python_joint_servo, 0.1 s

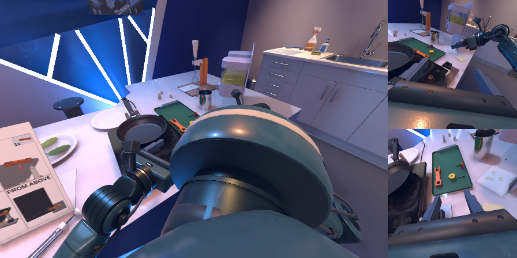R joints -49 12 83 132 -114 63 -8, 164 -597 143, 69 -45 -57, -54 -84 0, 56. L joints 46 -11 -79 101 -133 34 0, 219 -332 188, -13 -97 -19, -99 13 0, 110. Torso joints 336. Base. Head -68 38. Camera 62 -80 496, 30 -73 -62, -93 -37 0
right.servo_j([-0.850, 0.211, 1.441, 2.306, -1.983, 1.093, -0.137])
right.gripper.move(0.056)
left.servo_j([0.797, -0.189, -1.370, 1.756, -2.323, 0.598, 0.001])
left.gripper.move(0.110)
torso.move(0.336)
base.move(0.000, 0.000, 0.000)
head.move(-1.187, 0.663)

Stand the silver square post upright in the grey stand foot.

right.servo_j([-0.855, 0.239, 1.460, 2.286, -1.970, 1.101, -0.132])
left.servo_j([0.798, -0.189, -1.370, 1.756, -2.323, 0.599, 0.001])
